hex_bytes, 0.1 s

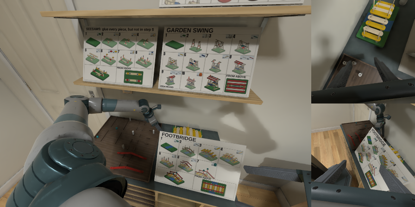R 272 399 123, -53 71 47, 66 0 75, 113. L 26 653 587, 40 90 16, 34 2 -94, 75. Base. Head 42 36. Camera 743, 0 59 81, 100 0 0

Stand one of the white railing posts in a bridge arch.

8008008008008008001EE7A07CF7F18238337B674F800800800800800
